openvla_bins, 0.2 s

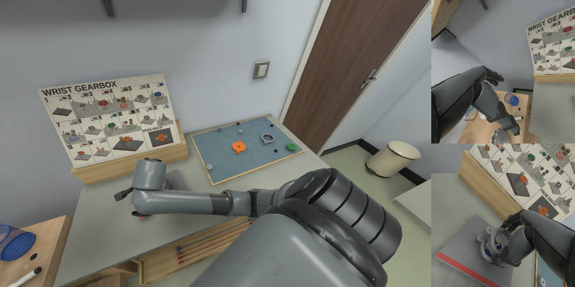R -231 151 574, 1 69 72, -50 -62 60, 64, tips 17 8 124, 27 88 125, 6 89 124, -14 43 56. L -438 35 204, 0 71 71, 88 33 -34, 96, tips 17 13 122, 29 -106 123, 6 -107 125, -18 -107 121. Base. Head -38 45. Camera 601, 0 -71 -71

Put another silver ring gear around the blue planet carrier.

128 130 130 128 128 128 130 128 128 128 128 128 128 128 128 128 128 128 128 128 128 128 128 128 128 255 128 128 128 128 128 128 128 128 128 128 128 128 128 128 128 128 128
